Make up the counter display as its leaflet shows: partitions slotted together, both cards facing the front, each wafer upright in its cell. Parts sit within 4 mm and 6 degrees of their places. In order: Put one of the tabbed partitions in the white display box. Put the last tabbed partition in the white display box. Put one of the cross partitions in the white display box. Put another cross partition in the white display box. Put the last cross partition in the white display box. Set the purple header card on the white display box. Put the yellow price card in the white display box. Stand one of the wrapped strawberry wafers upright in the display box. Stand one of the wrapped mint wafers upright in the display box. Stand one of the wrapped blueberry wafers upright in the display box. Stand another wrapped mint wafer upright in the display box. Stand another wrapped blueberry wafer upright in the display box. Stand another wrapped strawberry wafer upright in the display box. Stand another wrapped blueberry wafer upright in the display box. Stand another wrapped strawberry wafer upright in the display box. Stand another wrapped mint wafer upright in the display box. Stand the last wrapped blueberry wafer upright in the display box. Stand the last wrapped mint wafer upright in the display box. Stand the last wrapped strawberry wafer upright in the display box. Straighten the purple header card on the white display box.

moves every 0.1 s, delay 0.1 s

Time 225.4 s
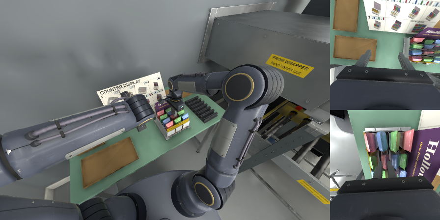C549 R514638360500600499444501583013e549540302 L467609323474588541586501552080e430533245

R500500499
hold
R500499499501500500494
hold
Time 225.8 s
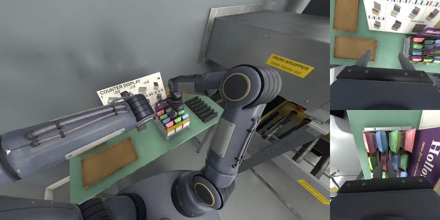C549 R514639360500600499444500583013e548540302 L467609323475588541586501552080e430533245

hold
hold
hold
hold
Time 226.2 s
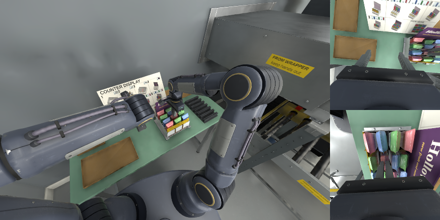C549 R514638360500600500444500583005e548540302 L467609323474588541586501552080e430533245

R500500498
R501500498
R501499497
R502499497
R501499497
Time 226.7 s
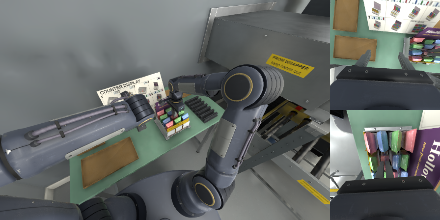C549 R514638360500600500444500583005e548540301 L467609323474588541586501552080e430533245

R501499497
R501499497
hold
hold
